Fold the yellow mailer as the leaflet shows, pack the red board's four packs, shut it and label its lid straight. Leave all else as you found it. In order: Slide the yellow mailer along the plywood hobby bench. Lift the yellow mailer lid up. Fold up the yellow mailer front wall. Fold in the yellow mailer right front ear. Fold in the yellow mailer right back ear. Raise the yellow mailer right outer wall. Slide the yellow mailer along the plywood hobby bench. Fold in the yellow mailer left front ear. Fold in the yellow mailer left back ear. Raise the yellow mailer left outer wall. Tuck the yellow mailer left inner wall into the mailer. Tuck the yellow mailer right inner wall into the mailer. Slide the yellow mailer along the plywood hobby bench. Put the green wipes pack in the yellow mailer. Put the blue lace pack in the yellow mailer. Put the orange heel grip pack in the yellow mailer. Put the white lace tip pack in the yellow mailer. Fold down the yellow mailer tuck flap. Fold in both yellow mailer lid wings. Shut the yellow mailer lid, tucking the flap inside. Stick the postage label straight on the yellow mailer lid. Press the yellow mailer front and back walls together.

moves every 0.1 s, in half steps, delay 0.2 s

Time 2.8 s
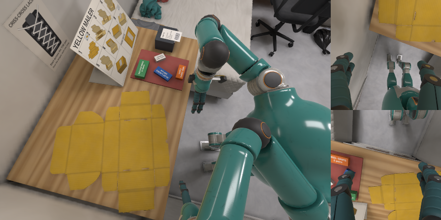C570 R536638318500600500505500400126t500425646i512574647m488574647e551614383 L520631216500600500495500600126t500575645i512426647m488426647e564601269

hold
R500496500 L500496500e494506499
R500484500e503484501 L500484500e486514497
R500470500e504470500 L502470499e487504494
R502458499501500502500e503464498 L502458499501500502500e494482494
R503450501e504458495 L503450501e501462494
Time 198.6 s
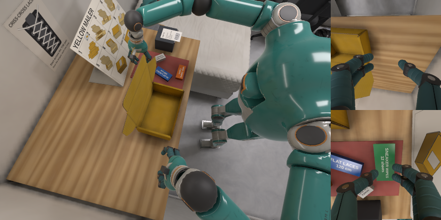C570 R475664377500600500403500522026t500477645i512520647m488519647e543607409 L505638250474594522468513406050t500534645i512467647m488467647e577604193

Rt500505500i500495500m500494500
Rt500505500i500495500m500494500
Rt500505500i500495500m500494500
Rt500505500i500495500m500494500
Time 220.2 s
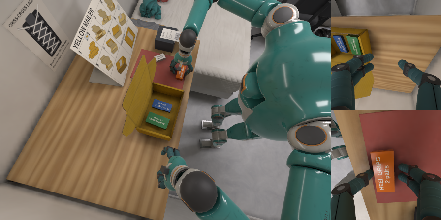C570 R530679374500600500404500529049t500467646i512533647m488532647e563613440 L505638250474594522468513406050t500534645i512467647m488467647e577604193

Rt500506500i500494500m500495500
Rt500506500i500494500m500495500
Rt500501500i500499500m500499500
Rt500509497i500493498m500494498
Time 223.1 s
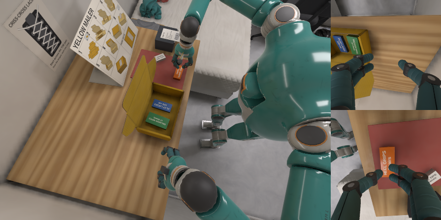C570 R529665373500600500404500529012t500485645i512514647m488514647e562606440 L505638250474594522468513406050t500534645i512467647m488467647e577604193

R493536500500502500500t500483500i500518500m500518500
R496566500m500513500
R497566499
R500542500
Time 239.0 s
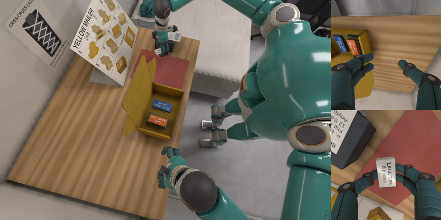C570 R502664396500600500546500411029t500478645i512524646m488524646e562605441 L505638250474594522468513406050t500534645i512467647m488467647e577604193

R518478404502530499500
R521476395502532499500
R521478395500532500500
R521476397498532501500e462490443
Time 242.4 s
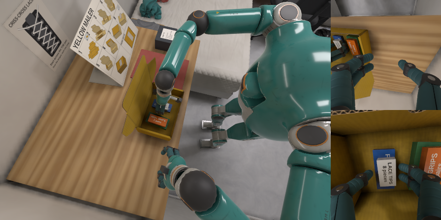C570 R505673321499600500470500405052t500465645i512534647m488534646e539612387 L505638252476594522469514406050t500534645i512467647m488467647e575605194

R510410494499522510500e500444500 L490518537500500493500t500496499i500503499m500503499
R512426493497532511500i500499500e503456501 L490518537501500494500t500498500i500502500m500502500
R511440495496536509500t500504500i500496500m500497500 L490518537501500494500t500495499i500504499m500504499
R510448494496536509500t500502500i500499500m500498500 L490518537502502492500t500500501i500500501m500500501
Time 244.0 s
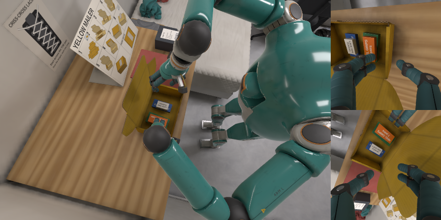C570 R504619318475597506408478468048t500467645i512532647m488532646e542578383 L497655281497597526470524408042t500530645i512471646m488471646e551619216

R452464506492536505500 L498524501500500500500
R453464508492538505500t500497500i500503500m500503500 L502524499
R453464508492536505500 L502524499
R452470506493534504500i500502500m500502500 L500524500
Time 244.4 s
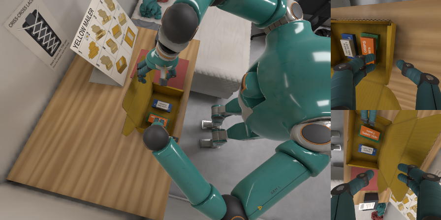C570 R494611320474596507403475496048t500467645i512532647m488532646e543575379 L497661282497597526470524408042t500530645i512471646m488471646e551622217

R458496505495528503500 L500524500
R465528505495520503500 L502524499
R474546504 L500524500
R483548503 L498522501
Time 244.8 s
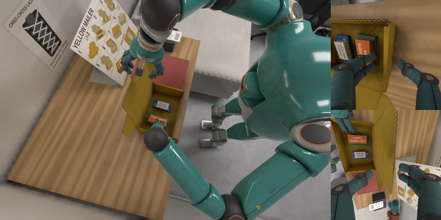C570 R484606321474596508406473522053t500464645i512534647m488534646e545573371 L497666282497597526470524408042t500530645i512471646m488471646e552625217

R492532503 L499514498
hold
hold
R502500499500502500500 L500500500
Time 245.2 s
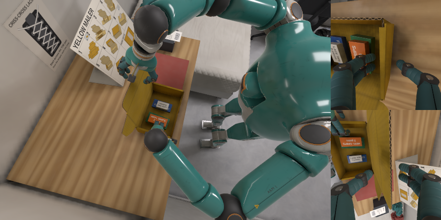C570 R480615322474596508408472526053t500464645i512534647m488534646e543578372 L497671282498597526470524408042t500530645i512471646m488471646e553627217

hold
R499500498500500500500
hold
hold
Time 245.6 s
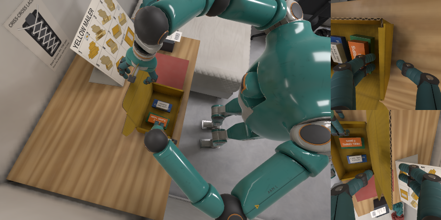C570 R480615322473596508408472527053t500464645i512534647m488534646e543578372 L497671282497597526470524408042t500530645i512471646m488471646e553627216

hold
hold
L503498501
hold
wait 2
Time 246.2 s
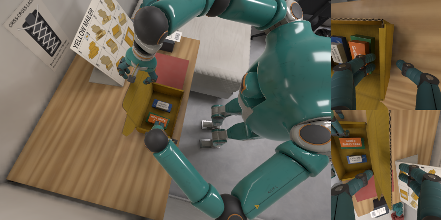C570 R480615322473596508408472527053t500464645i512534647m488534646e543578371 L497671282497597526470524408042t500530645i512471646m488471646e553627216

Rt500504500i500495500m500495500 Lt500496500i500504500m500505500
hold
Rt500504500i500495500 Lt500496500i500504500m500505500
Rt500504500i500495500m500495500 Lt500496500i500504500m500505500
Rt500504500i500495500m500495500 Lt500496500i500504500m500505500
Rt500504500i500495500m500495500 Lt500496500i500504500m500505500
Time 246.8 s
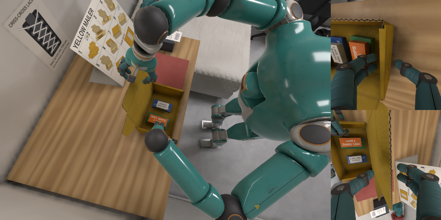C570 R480615322473596508408472527045t500468645i512530647m488530646e543578371 L497671282497597526470524408035t500527645i512475646m488475646e553627216

Rt500504500i500495500m500495500 Lt500496500i500504500m500505500
Rt500504500i500495500m500496500 Lt500496500i500504500m500505500
Rt500504500i500495500m500496500 Lt500496500i500504500m500505500
Rt500504500i500495500m500496500 Lt500496500i500504500m500505500
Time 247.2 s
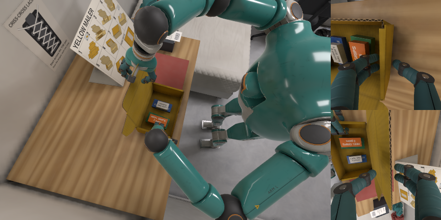C570 R480615322473596508408472527035t500472645i512524647m488525646e543578371 L497671282497597526470524408025t500522645i512479646m488481646e553627216

Rt500504500i500495500m500496500 Lt500496500i500504500m500505500
Rt500504500i500495500m500496500 Lt500496500i500504500m500505500
Rt500504500i500495500m500496500 Lt500496500i500504500m500505500
Rt500504500i500495500m500496500 Lt500496500i500504500m500501500
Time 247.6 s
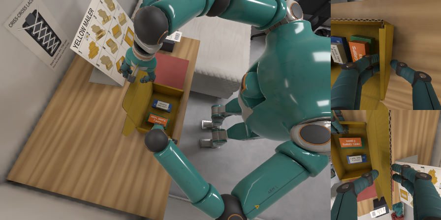C570 R480615322473596508408472527025t500477645i512518647m488520646e543578371 L497671282497597526470524408015t500517645i512484646m488487647e553627216

Rt500504500i500495500m500496500 Lt500496500i500504500
Rt500504500i500495500m500496500 Lt500501500i500504500
Rt500504500i500495500m500496500 Lt500496498i500503499m500505498
Rt500504500i500495500m500496500 Lt500486494i500510496m500513495
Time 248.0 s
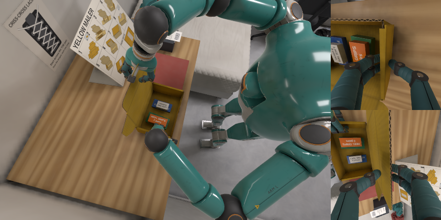C570 R480615322473596508408472527015t500482645i512513647m488515646e543578371 L497671282497597526470524408008t500513646i512488647m488488647e553627216

Rt500504500i500495500m500495500 Lt500477488i500517492m500519491
Rt500504500i500495499m500495500 Lt500476486i500518490m500520490
Rt500504500m500495500 Lt500476487i500519491m500521490
Rt500499500i500499499m500495500
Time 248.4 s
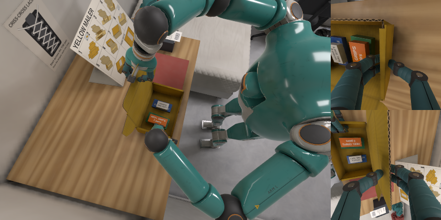C570 R480615322473596508408472527005t500487645i512507647m488511646e543578371 L497671282497597526470524408005t500511645i512490646m488490646e553627216

R506500499503500508500t500504498i500495498m500497499e500494514
R516500495507500522500t500514493i500487494m500491495e501486535
R524500492508500532500t500523487i500481490m500485491
R526500493511500536500t500524486i500480489m500483490
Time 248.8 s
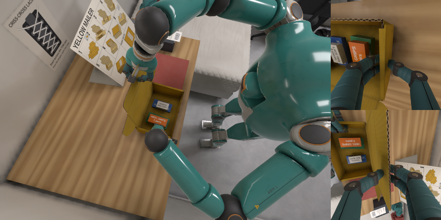C570 R480615322471595509409470527001t500488645i512506647m488506647e543578373 L497671282497597526470524408004t500511644i512490646m488490646e553627216

R524502492511498536500t500523487
R522502491510498534500t500522488i500480489m500483491
R522504491510500534500
R522504493510500534500 L500500500
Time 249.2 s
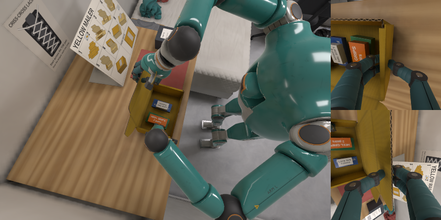C570 R485615320447584516420445523000t500491644i512505646m488506646e543575380 L497671282497597526470524408004t500511644i512490646m488490646e553627216

R522508493510500534500
R519510493511500536500
R519514493511500536500e503494479
R522516493511500536500t500520489i500478487m500481489
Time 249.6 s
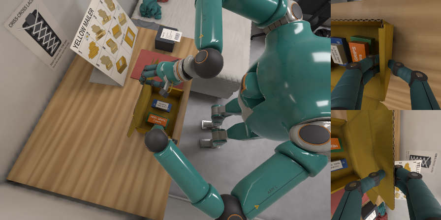C570 R489615319428566521437425518000t500491643i512506647m488506646e544574380 L497671282497597526470524408004t500511644i512490646m488490646e553627216

R524520492511500536500
R524526492510500534500e501510460
R520534494511500533500e505504452
R516544495511500533500t500517491i500476487m500478488e508508438
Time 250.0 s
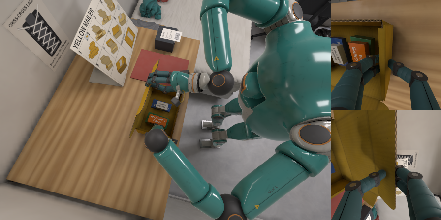C570 R494617317413542525460409512000t500492643i512507647m488508647e544574375 L497671282497597526470524407004t500511644i512490646m488490646e553627216

R510554496511502533500t500515493i500474486e510514430
R502562499511500533500t500512494i500473485m500476487e509528431
R492566503511500533500e509542428
R484564505511500533500t500515492m500478488e507554436
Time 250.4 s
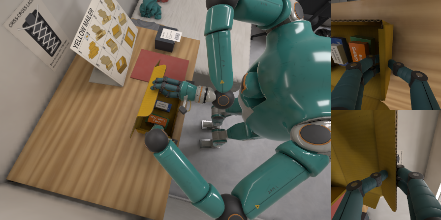C570 R498623316405515527486401505000t500496641i512508647m488509647e546574363 L497671282497597526471524407004t500511644i512490646m488490646e553627216

R488544503e502540466
R502506499498502489500t500520489i500476487m500480490e500492504
R510484496493502469500
R510474496492500465500
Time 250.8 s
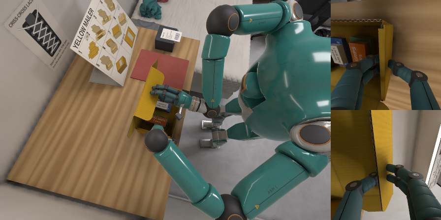C570 R496632317404490527509400498000t500491645i512507647m488507646e547583351 L497671282497597526470524407004t500511644i512490646m488490646e553627216

R503472498492500465500
R500472500492500465500
R496472500490500466500e505460542
R494472501490500466500 Lt500477488i500519490m500520491
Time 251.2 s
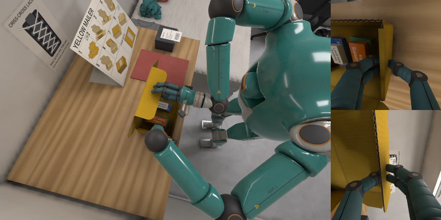C570 R498628316405513527488401504000t500491644i512506646m488506645e547574359 L497671282497597526470524407004t500511644i512490646m488490646e553627216

R495476503493500474500t500510495i500488494m500491495 Lt500488495i500510496m500510496
R497486502496500486500t500499500i500500501m500499500 Lt500500499i500500501m500501500
R497494499497500492500t500498500i500501500m500502500 Lt500501500i500498500m500499500
R497494499t500497500i500503499m500503500 Lt500502500i500497500m500498500
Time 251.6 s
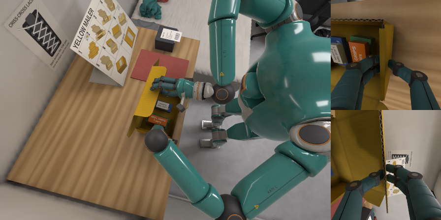C570 R497622317410536526465407510000t500492644i512506646m488506646e548567368 L497671282497597526470524408004t500511645i512490646m488490647e553627216

R510488496499500494500t500499500i500500499m500500499 L500484500t500503499i500496499m500497499
R530476491497500488500t500499500i500501500m500501500 L498452501t500508500i500492500m500491499
R542468488497500483500t500492501i500510500m500509500 L498428501t500508500
R542468488496500482500t500482501i500519500m500518501 L501422502t500512501i500488500m500487500e489458502
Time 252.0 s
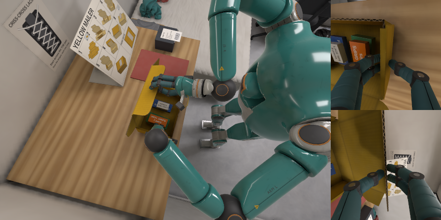C570 R497621316412541525461409511003t500489644i512509647m488509646e548565370 L497669282497597526470524408010t500514645i512487646m488487647e552626216

R531478490496500486500t500483501i500519500m500519501 L500440500
R514490496 L500472500i500493500
Rt500495500m500507500 Lt500503500
hold
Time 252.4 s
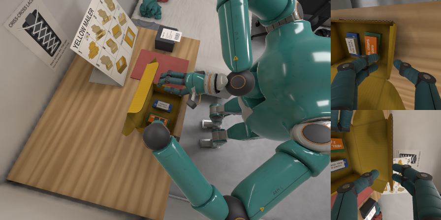C570 R506614314418552523450414514032t500474645i512524647m488523647e551561371 L497654282497597526470524408034t500526645i512475646m488475646e550618217

Lm500499500
B495499496
B484496485
L503498501 B469492471
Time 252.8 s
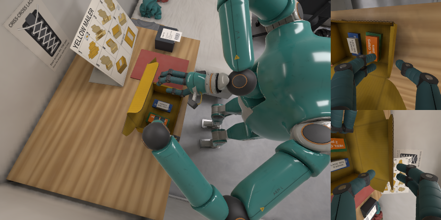C570 R506614314418552523450415514043t500469645i512529647m488530647e551561371 L497653282497597526470524408039t500529645i512472646m488472646e550618217

B457490460
B453489457
R503498498 B457490460
R495502496499500498500 B468493470
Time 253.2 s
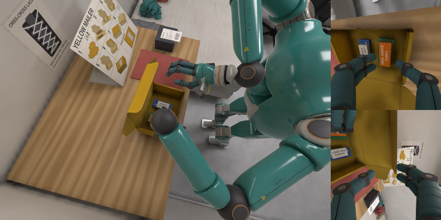C570 R517615326420552530451415518043t500469645i512530647m488530647e567561380 L506654295500597526463524410040t500529645i512472646m488472646e554618226

B484497484
hold
hold
R496502500
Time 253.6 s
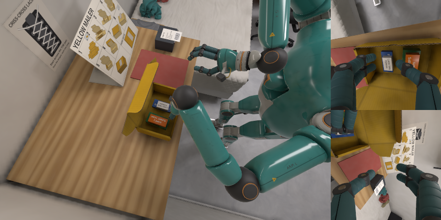C570 R534614339423552537453415523043t500469645i512530647m488530647e587561388 L520653310501597526455524414040t500529645i512472646m488472646e560618236

hold
hold
hold
hold
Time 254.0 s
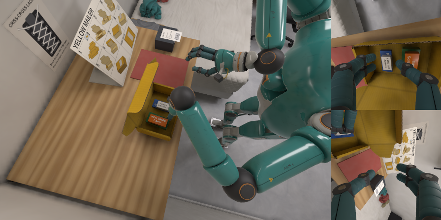C570 R532614339423553537452415523043t500469645i512530647m488530647e586561388 L518653309502597526455524414040t500529645i512472646m488472646e559618236

hold
hold
R498502504511488498500 L493494493498508504500
R491504508520476494500 L484488486495516508500
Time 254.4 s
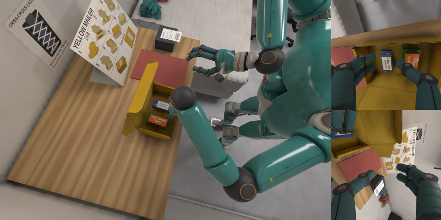C570 R532614339423553537452415523043t500469645i512530647m488530647e586561388 L518653309502597526455524414040t500529645i512472646m488472646e560618236

R489504509524472492500 L482484483496518509500
R491504508524472492500 L485486483496518509500
R492504510525472494500 L484486482496518509500
R492504510525472494500 L484486482496518509500
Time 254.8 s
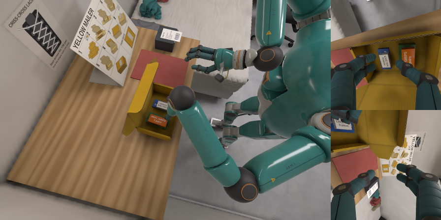C570 R531615340420551532447415505043t500469645i512530647m488530647e587560391 L516651307500597524446520418040t500529645i512472646m488472646e559617236

R490502511522472493500e510488524 L484486482496518509500
R493504511522472493500 L485486483496518509500
R492502510525472494500 L485486483495518510500
R491504508525472494500 L485486483495518510500
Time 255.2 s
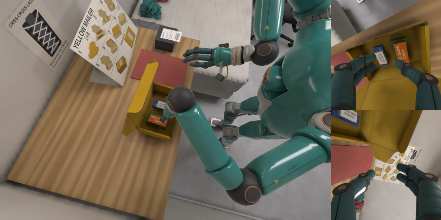C570 R529616342417550524445419478043t500469645i512530647m488530647e588558397 L512648303496598522434514426040t500529645i512472646m488472646e560614235

R491502508524472492500 L485486483496518509500
R492504510524472492500 L484486482495518508500
R491504508524472492500 L484484482495518508500
R489504509522472493500 L485486483496518509500
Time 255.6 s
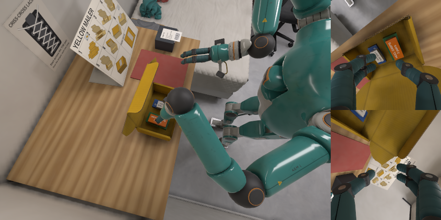C570 R527616344415551515449428453043t500469645i512530647m488530647e590557402 L509645299491598519424506436040t500529645i512472646m488472646e560612234

R491502508523472495500e514490522 L485486483496518509500
R491504508525472494500 L485486483495518510500
R491502508524472492500 L485486483495518510500
R492504510524474492500 L483486485496518509500
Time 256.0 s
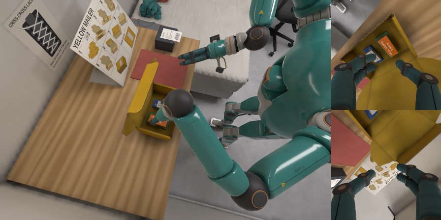C570 R525617345415553507457439433043t500469645i512530647m488530647e593556408 L506642296488598518416500445040t500529645i512472646m488472646e560610233

R490504511523472495500 L482486483496518509500
R489504509522472493500 L484486482496518509500
R489504509524472492500 L485486483496518509500
R490502506525472494500e511488507 L485486483496518509500
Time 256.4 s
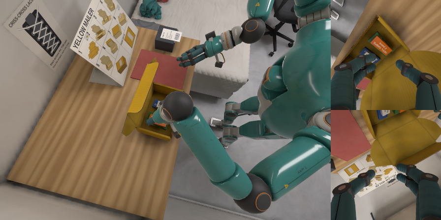C570 R523618347418557498473458414043t500469645i512530647m488530647e595555412 L501639291483597517409491459040t500529645i512472646m488472646e561608232

R491502508525472494500 L482486483496518509500
R491502508524472492500 L482486483496518509500
R490502511524472492500 L485488483495518510500
R489500509525472494500 L484486482495518510500
